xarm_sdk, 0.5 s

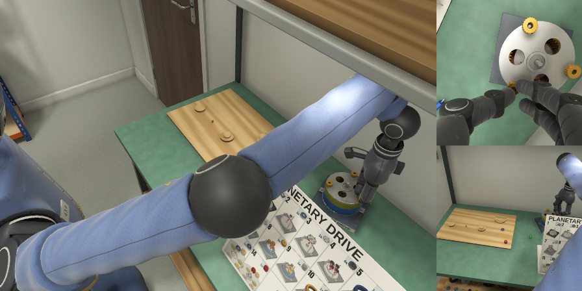R 880 -478 115, 0 0 -100, 84 54 0, 2, tips 0 -3 174, 15 18 177, -15 25 178. Base. Camera 293 -747 844, 34 62 -71, 87 -49 -2
arm.set_servo_cartesian([880.3, -478.3, 115.3, -179.9, 0.2, 122.9])
arm.set_gripper_position(10)
arm.move_thumb(0.0, -3.0, 173.7)
arm.move_index(15.2, 17.6, 176.9)
arm.move_middle(-15.2, 24.9, 177.8)
base.move(0.0, 0.0, 0.0)

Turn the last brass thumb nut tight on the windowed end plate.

arm.set_servo_cartesian([877.0, -475.0, 113.5, -180.2, 0.4, 67.5])
arm.set_gripper_position(0)
arm.move_thumb(0.0, 22.3, 156.6)
arm.move_index(15.2, -6.6, 164.8)
arm.move_middle(-15.2, 24.1, 177.8)
base.move(0.1, -0.1, 0.0)
